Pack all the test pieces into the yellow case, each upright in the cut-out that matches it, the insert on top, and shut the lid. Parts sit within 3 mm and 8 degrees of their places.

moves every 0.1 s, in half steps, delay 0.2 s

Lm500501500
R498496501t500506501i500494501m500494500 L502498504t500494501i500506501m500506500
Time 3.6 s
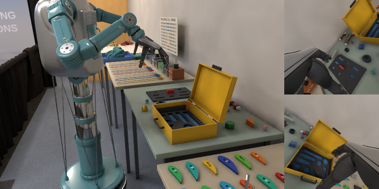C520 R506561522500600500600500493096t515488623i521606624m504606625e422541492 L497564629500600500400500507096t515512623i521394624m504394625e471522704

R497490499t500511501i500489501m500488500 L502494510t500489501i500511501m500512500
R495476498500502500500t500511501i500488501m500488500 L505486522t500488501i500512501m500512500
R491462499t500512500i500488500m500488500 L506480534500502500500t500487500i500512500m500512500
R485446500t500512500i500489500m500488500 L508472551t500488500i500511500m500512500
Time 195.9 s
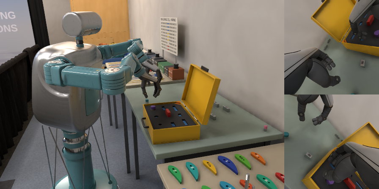C520 R503610554500600498595501531031t515524624i521570625m504570625e465565473 L508602596501600501403501526030t515476624i521431625m504431625e482557673

R515556557503492501500 L504476600
R510548539 L503478592500498500500
R508542525502496499500 L500482580501496502500
R505532511 L499486565501494502500
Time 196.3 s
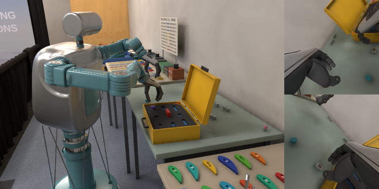C520 R507620567500600499593501536031t515524624i521570625m504570625e470571486 L508598615501600501404501527030t515476624i521431625m504431625e462559691

R502520506 L497490551498492501500
R500510500 L497494534498492501500
L498496520
L499498509501498502500
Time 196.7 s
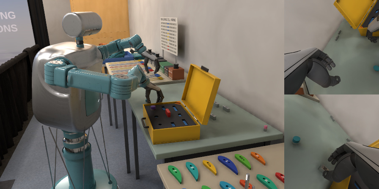C520 R508628571500600500593500538031t515524624i521570625m504570625e470576489 L508595630501600500402501522030t515476624i521431625m504431625e448560697

hold
L500500500
hold
hold
R500510500t500504500i500495500m500495500
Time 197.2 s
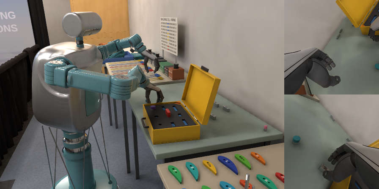C520 R508628571500600500593500538031t515524624i521570625m504570625e470576489 L508594632500600500402500521030t515476624i521431625m504431625e446560698

R500520500
R500526500t500504500i500495500m500495500
R500526500t500504500i500495500m500495500
R500522500i500495500m500495500
R498516501t500503500i500495500m500495500
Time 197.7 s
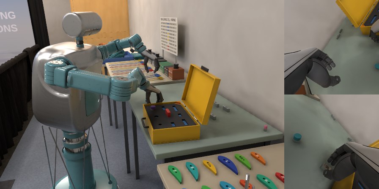C520 R508631571500600500593500538023t515527624i521565625m504566625e470578489 L508594632500600500402500521030t515476624i521431625m504431625e446560698

Rt500503500i500495500m500495500
Rt500504500i500495500m500495500
Ri500494500m500494500
Rt500502499i500498499m500499499
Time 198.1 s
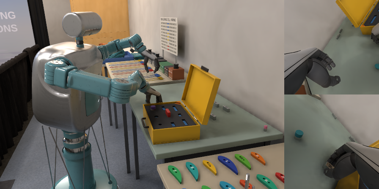C520 R507635571500600500593500538013t516531624i521559626m504560626e469580489 L508594632500600500402500521030t515476624i521431625m504431625e446560698

Rt500508497i500495497m500498498
Rt501515495i499492496m500497497
Rt501516495i499491497m500495498
Ri499491497
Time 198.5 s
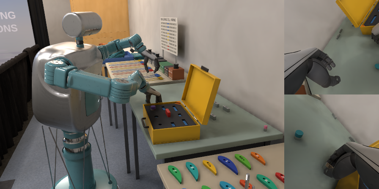C520 R507635571500600500593500538011t515531624i521557625m504558625e469580489 L508594632500600500402500521030t515476624i521431625m504431625e446560698

hold
R502496499t501514496
R502490499e502488499
R502476499500502500500e504480498
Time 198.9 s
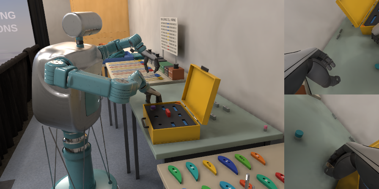C520 R507635571500600500593500538009t515533624i521557625m504557625e469580489 L508594632500600500402500521030t515476624i521431625m504431625e446560698

R501462497e505476496
R506448493499502498500e503470492
R515434483499504498500e504462488
R524428469499508498500e501458480
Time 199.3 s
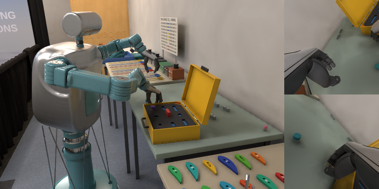C520 R508630570500600500593500537009t515533624i521557625m504557625e470577489 L508594632500600500402500521030t515476624i521431625m504431625e446560698

R536430451498512496500e496460469
R545440432498514494500e488466460
R549456419498516494500e483474453
R550472410499518492500e479484450
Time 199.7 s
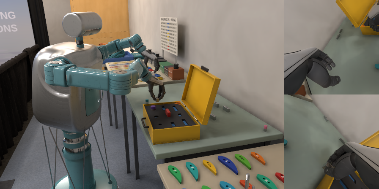C520 R513616564502600499595498532009t515533624i521557625m504557625e470569485 L508594632500600500402500521030t515476624i521431625m504431625e446561698

R548490407497522488500e479496450
R547500405497522486500e476502452
R547506405497518488500
R543506409498510490500
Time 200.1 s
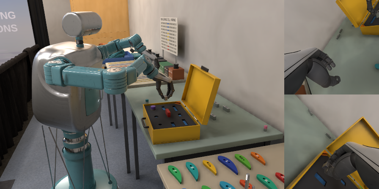C520 R523609545508600497598493519009t515533624i521557625m504557625e466565474 L508594632500600500402500521030t515476624i521431625m504431625e446560698

R540510419499502492500
R535514434498498494500 L500500500
R527520450498498496500
R515522468499498498500
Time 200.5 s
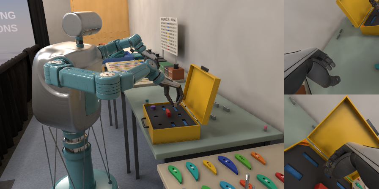C520 R533611526515599495598486511009t515533624i521557625m504557625e460567465 L508594632500600500402500521030t515476624i521431625m504431625e445560698

R507520486
R502514495
R500506500
hold
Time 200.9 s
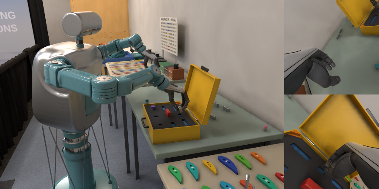C520 R537615519517598495598484513009t515533624i521557625m504557625e458570462 L508594632500600500402500521030t515476624i521431625m504431625e445560698

hold
R501508502501496497500
R501518502502492495500e495506493
R500518500
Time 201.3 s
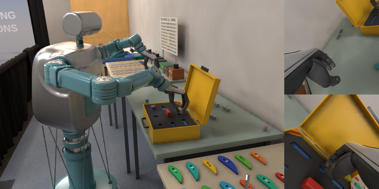C520 R537616519517598494598484513009t515533624i521557625m504557625e458570462 L508594632500600500402500521030t515476624i521431625m504431625e445560698

R498512501
R499506507
R499502509502500499500
R500502504509500501500
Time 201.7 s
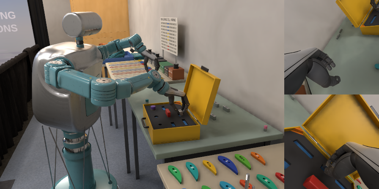C520 R537619519519598496597482516009t515533624i521557625m504557625e457571461 L508594632500600500402500521030t515476624i521431625m504431625e446560698

R499502498514500503500
R496502495512498502500
R493502494505498502500
R497502497499500509500
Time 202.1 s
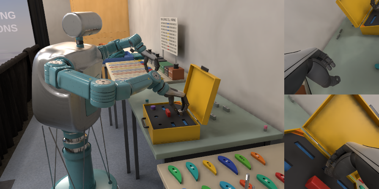C520 R537619520519598501597481515009t515533624i521557625m504557625e456573460 L508594632500600500402500521030t515476624i521431625m504431625e446560698

R504502498496500517500
R507502501496500521500
R504502500498500520500
R504502500
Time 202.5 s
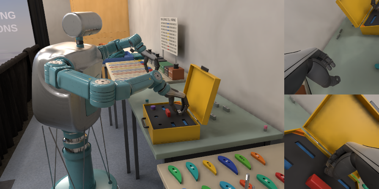C520 R537620519512599503598487515009t515533624i521557625m504558626e456572460 L508594632500600500402500521030t515476624i521431625m504431625e446560698

R504502500500500504500
R504500500
hold
hold
